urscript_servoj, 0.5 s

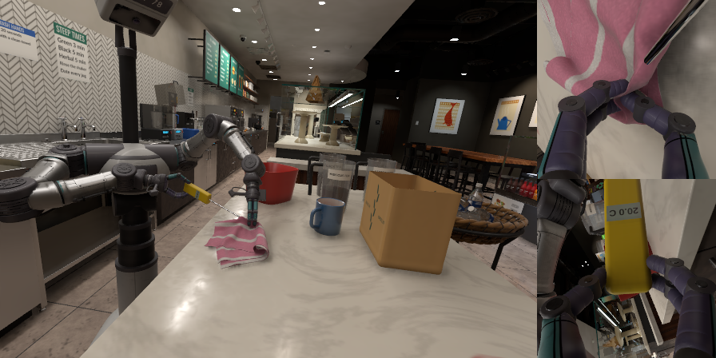R joints 76 29 99 132 21 39 71, 284 97 963, 38 91 -17, -22 -9 -97, 26, tips 0 -17 96, 8 19 96, -8 20 96. L joints 132 12 -1 76 31 -33 -67, 493 203 904, 49 -31 -81, -69 44 -58, 0, tips 0 2 92, 8 -3 94, -8 -6 95. Torso joints 227. Camera 1007 -164 1176, -76 61 -22, 61 79 8
servoj([1.3290, 0.5064, 1.7261, 2.3027, 0.3723, 0.6829, 1.2336]) # right
rq_move(176) # right
set_thumb([0.000, -0.017, 0.096]) # right
set_index([0.008, 0.019, 0.096]) # right
set_middle([-0.008, 0.020, 0.096]) # right
servoj([2.3023, 0.2125, -0.0187, 1.3181, 0.5498, -0.5738, -1.1742]) # left
rq_move(255) # left
set_thumb([0.000, 0.002, 0.092]) # left
set_index([0.008, -0.003, 0.094]) # left
set_middle([-0.008, -0.006, 0.095]) # left
set_torso([0.227])

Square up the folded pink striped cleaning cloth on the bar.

servoj([1.3245, 0.5251, 1.7362, 2.3689, 0.3635, 0.7259, 1.2491]) # right
rq_move(221) # right
set_thumb([0.000, 0.014, 0.075]) # right
set_index([0.008, -0.015, 0.076]) # right
set_middle([-0.008, 0.003, 0.091]) # right
servoj([2.2998, 0.2216, -0.0126, 1.3200, 0.5497, -0.5642, -1.1856]) # left
set_thumb([0.000, -0.019, 0.074]) # left
set_index([0.008, 0.015, 0.082]) # left
set_middle([-0.008, 0.016, 0.081]) # left
